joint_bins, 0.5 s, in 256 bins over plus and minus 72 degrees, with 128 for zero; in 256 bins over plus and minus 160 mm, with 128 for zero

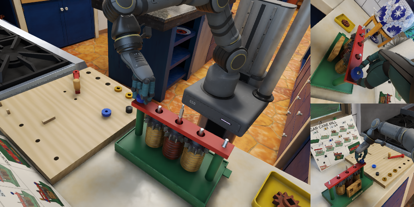R joints 27 30 18 69 29 80 -92, 530 -17 160, 0 0 -100, 25 97 0, 8, tips 2 26 103, 16 56 105, 5 37 62. Torso joints 532. Base. Camera 846 267 471, -63 -48 -61, -67 74 11

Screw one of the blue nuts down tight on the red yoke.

128 128 128 128 128 128 128 63 126 113 131 125 142 131 128 128 128 128 128 128 128
